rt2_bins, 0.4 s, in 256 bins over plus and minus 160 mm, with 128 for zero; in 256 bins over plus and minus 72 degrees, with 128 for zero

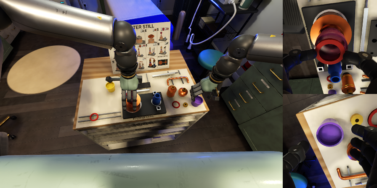R 460 -337 960, 0 0 -100, 7 100 0, 69, tips 0 -44 145, 23 43 146, 0 43 146, -23 43 147. L 443 43 1018, 0 0 -100, 100 -6 0, 39, tips 0 29 129, 23 -79 145, 0 -27 131, -23 -79 145. Base. Head -1 57. Camera 125 -3 1514, 54 -1 -84, -1 -100 0

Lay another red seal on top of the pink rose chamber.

0 128 128 128 128 128 128 114 128 128 128 128 128 128 128 128 128 128 128 128 131 128 123 128 128 128 206 128 128 128 128 128 128 128 128 128 128 128 128 128 128 128 128 128
